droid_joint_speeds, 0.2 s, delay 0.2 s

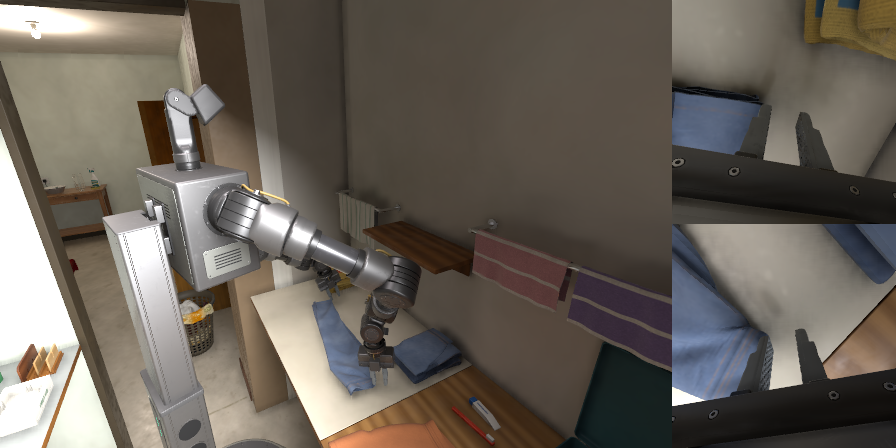R joints 56 43 -113 88 -41 -29 96, 403 -362 32, 8 -8 -99, 55 -83 11, 26. L joints 35 -5 -17 36 -8 -52 95, 645 129 36, 30 -7 -95, 89 -33 31, 28. Torso joints 932. Base. Camera -247 -925 874, 62 71 -33, 74 -67 -5

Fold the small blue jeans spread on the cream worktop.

[0.13, 0.05, -0.06, 0.14, -0.07, 0.02, -0.35, 0.74, -0.07, 0.03, 0.03, 0.27, -0.04, -0.19, 0.01, 0.70, 0.000, 0.000, 0.000, 0.00]
